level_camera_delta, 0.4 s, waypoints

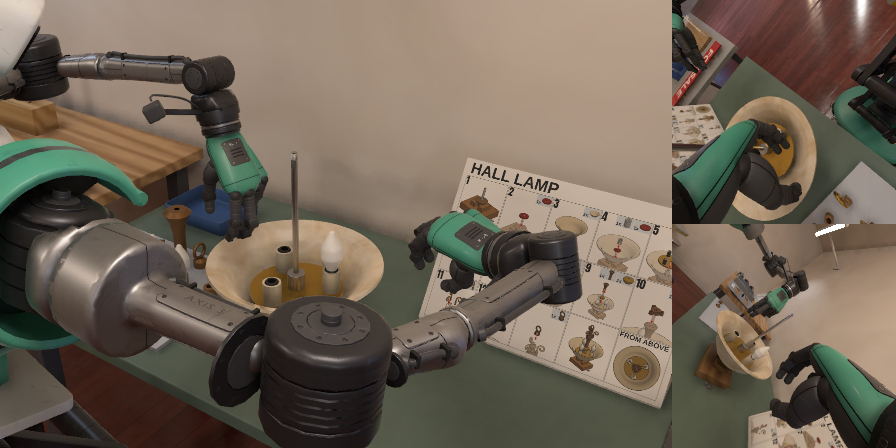R 138 513 826, -10 81 58, -62 -50 60, 28, tips 15 25 124, 24 68 125, 6 69 125, -10 40 66, -21 39 60. L -169 539 1014, -23 95 23, -65 -32 69, 50, tips 15 -14 124, 24 -79 125, 6 -80 125, -9 -40 66, -21 -39 60. Base. Camera 1504, 1 47 88, 100 -1 0

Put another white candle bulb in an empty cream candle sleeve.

R500500500500500500501t500500500i500500500m500500500r500500500l500500500 L468524535495421489499t500500500i499499500m500500500r500500500l500500500 B500500500
